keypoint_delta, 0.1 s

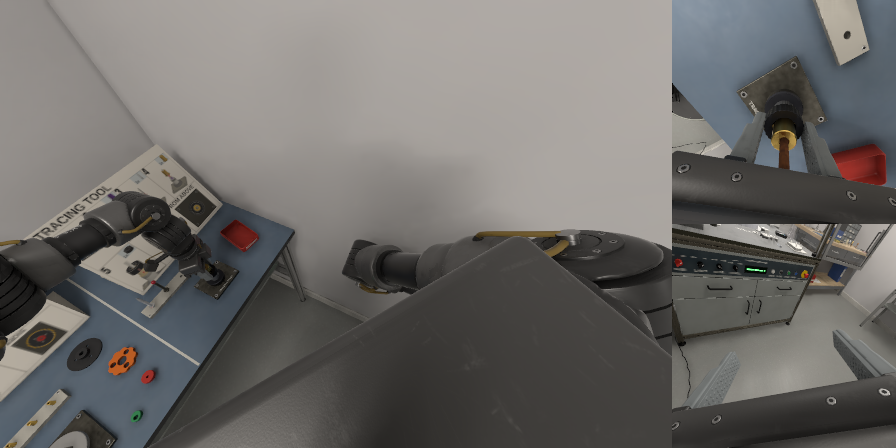R 402 654 -73, 39 36 -85, -67 -51 -53, 110. L -405 655 301, 0 100 0, -39 0 92, 43. Camera 732, 0 81 59, 100 0 0

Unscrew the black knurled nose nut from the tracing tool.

R500500500500500500500500500 L500500500485501472515501528
